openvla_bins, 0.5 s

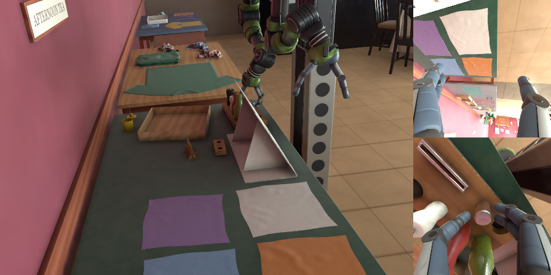R 218 -168 1886, 7 90 42, 88 15 -46, 42, tips 0 -30 146, 12 29 147, -12 29 147. L 346 -137 1175, -8 100 -2, 99 7 -10, 126, tips 0 75 145, 12 -74 147, -12 -74 147. Base. Camera 743, -7 -90 -42

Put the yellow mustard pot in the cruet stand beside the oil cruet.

126 93 113 127 116 122 86 128 128 128 128 128 128 128 128 128 128 128 128 128 128 128 255 128 128 128 128 128 128 128 128 128 128 128 128
